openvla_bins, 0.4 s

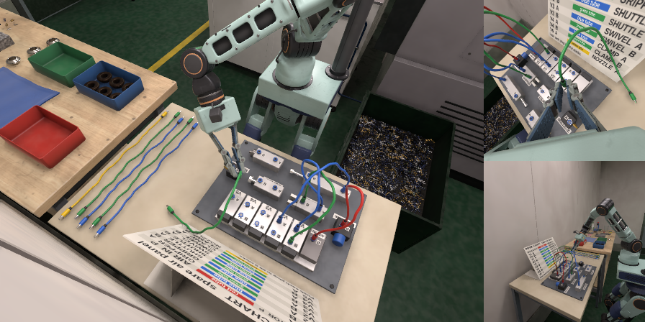R -15 17 735, 31 88 37, -88 41 -23, 11. Base. Camera 1651, 4 -57 -82

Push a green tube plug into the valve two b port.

167 188 120 107 109 98 0 128 128 128
